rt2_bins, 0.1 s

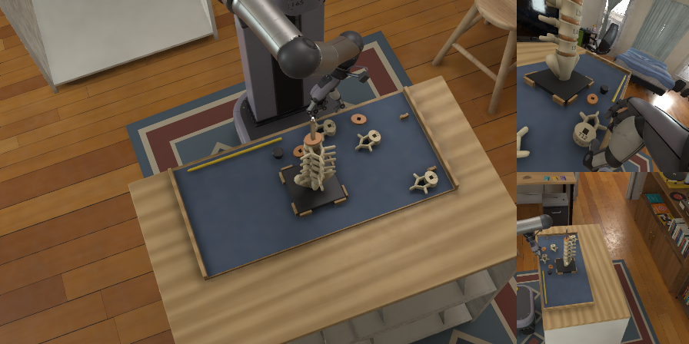R 317 -15 843, 46 1 -89, 0 -100 -1, 25, tips 13 13 90, 13 65 91, 5 36 62, -8 34 55. Base. Camera 1181 -386 2475, -43 8 -90, 33 94 -7

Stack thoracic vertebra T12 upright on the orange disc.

0 128 128 128 128 128 128 176 128 128 128 128 128 128 128 128 128 128 128 128 128 128 128
